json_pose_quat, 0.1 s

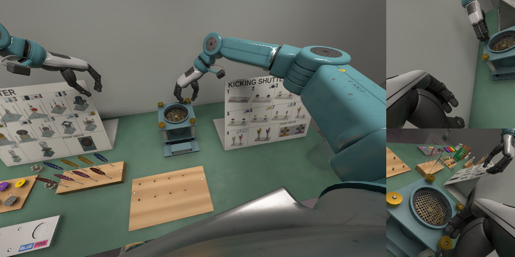R 584 -146 162, 0 0 -100, 14 99 0, 31, tips 15 24 124, 21 70 126, 4 70 126. L 634 189 253, 0 0 -100, -59 80 0, 19, tips 15 -30 125, 21 -64 126, 4 -64 125. Base. Head -19 53. Camera 154 -24 535, 57 -20 -80, -33 -95 0
{"right": {"position": [0.584, -0.146, 0.162], "rotation": [0.000, 0.071, 0.997, 0.000], "gripper": 0.031, "thumb": [0.015, 0.024, 0.124], "index": [0.021, 0.070, 0.126], "middle": [0.004, 0.070, 0.126]}, "left": {"position": [0.634, 0.189, 0.253], "rotation": [0.001, -0.313, 0.950, 0.000], "gripper": 0.019, "thumb": [0.015, -0.030, 0.125], "index": [0.021, -0.064, 0.126], "middle": [0.004, -0.064, 0.125]}, "base": [0.000, 0.000, 0.000], "head": [-0.331, 0.921]}

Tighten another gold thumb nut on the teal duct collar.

{"right": {"position": [0.584, -0.146, 0.159], "rotation": [0.000, 0.015, 1.000, 0.000]}, "left": {"rotation": [0.000, -0.312, 0.950, -0.001], "index": [0.021, -0.065, 0.126]}, "head": [-0.329, 0.921]}
